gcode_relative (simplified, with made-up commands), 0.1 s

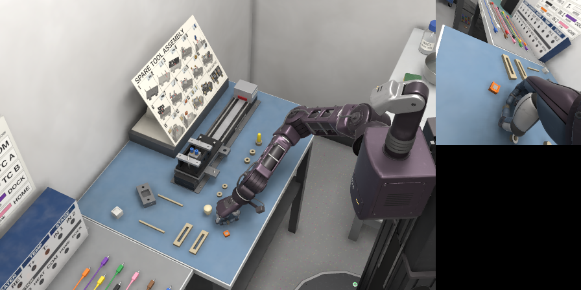R 472 -128 853, 0 0 -100, 97 26 0, 3, tips 14 26 90, 16 47 91, 6 36 61, -8 34 55, -18 33 49. Base. Camera 513 865 2391, -1 -66 -75, -100 4 -2

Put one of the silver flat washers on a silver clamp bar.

G91 G1 X-0.1 Y0.1 Z2.6 A0.0 B0.0 C0.0 S0.4
M100 (ring) 0.0 -0.3 -1.4
M100 (little) 0.0 -0.1 -1.0
